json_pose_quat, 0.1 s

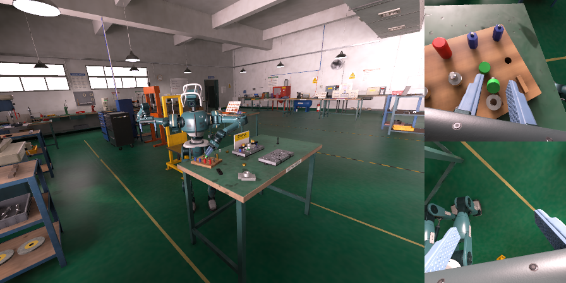R 269 -419 266, 0 0 -100, 0 -100 0, 110. L 471 74 61, 15 -65 -74, -98 -22 0, 34. Base. Camera 1881 -21 568, -96 10 -27, 12 99 -6
{"right": {"position": [0.269, -0.419, 0.266], "rotation": [0.000, 1.000, 0.000, 0.000], "gripper": 0.110}, "left": {"position": [0.471, 0.074, 0.061], "rotation": [0.224, 0.729, -0.583, 0.280], "gripper": 0.034}, "base": [0.000, 0.000, 0.000]}

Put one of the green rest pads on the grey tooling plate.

{"left": {"position": [0.470, 0.075, 0.045]}}
